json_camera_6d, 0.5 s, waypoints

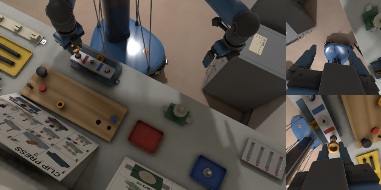R -266 -185 944, -6 30 95, -68 69 -26, 32. L 283 -135 914, -7 30 95, -93 33 -17, 94. Base. Camera 1011, 7 -31 -95
{"right": {"position": [-0.266, -0.185, 0.944], "rotation": [0.734, 0.660, -0.161, -0.676, 0.687, -0.265], "gripper": 0.032}, "left": {"position": [0.283, -0.135, 0.914], "rotation": [0.362, 0.895, -0.261, -0.930, 0.327, -0.170], "gripper": 0.094}, "base": [0.000, 0.000, 0.000]}

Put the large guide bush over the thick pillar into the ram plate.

{"right": {"position": [-0.266, -0.181, 0.956], "rotation": [0.734, 0.660, -0.162, -0.676, 0.687, -0.266], "gripper": 0.024}, "left": {"position": [0.283, -0.136, 0.914], "rotation": [0.362, 0.895, -0.262, -0.930, 0.327, -0.170], "gripper": 0.094}, "base": [0.000, 0.000, 0.000]}
